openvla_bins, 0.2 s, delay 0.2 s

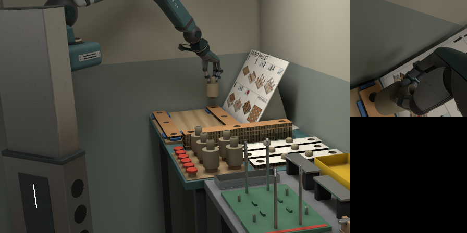R 160 -164 2222, 6 97 25, 77 -20 61, 16, tips 15 32 124, 20 61 124, 4 64 125. Base. Camera 563, -6 -97 -25

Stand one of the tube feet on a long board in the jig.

129 133 129 128 128 128 3 127 125 129 128 129 128 128 128 128 128 128 128
